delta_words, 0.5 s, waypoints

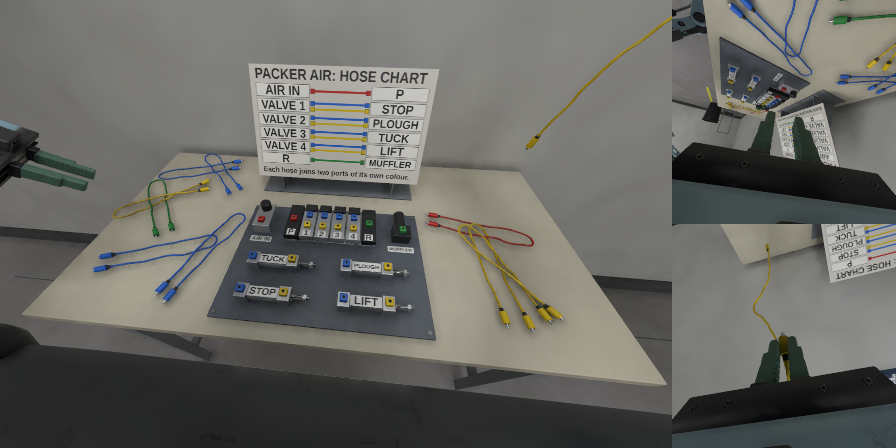R 452 -122 355, 7 67 74, -100 0 9, 13. L -479 269 340, 72 67 18, -25 0 97, 25. Base. Head 5 50. Camera 521, 0 76 64, 100 0 0

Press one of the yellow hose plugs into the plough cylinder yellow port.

R right 1 up 19 away 2 tipaway 2 ccw 1 close 13 L right 0
